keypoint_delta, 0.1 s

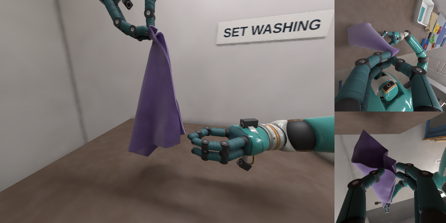R 69 135 235, -100 7 -1, 1 0 -100, 24, tips 0 -21 146, 12 20 146, -12 20 146. L -42 -107 269, 60 79 -11, 78 -61 -13, 0, tips 0 7 144, 12 -7 145, -12 -6 145. Base. Head 15 15. Camera 290, 0 26 97, 100 0 0

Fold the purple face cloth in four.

R494501498500500495500500504t500500499i500500500m500500500 L500500500t500488494i500508496m500507497 B500500500
